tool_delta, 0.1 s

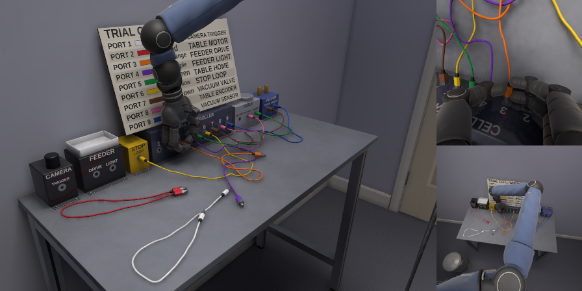R -102 463 1014, 16 97 19, -60 24 -76, 4, tips 0 -15 159, 15 9 160, -15 13 161. Camera 505, 0 41 91, 100 0 0

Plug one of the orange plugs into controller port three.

R494499499500500500496t500514491i500489494m500487493
